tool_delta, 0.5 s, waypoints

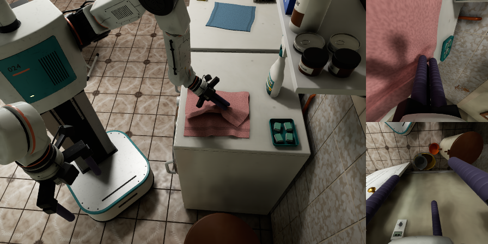R -291 576 228, 0 100 0, 77 0 64, 116. L 136 886 709, 76 60 -23, 64 -75 16, 9. Camera 1789, -4 81 58, 100 5 0

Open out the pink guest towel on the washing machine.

R499499500 L516509494500490490491
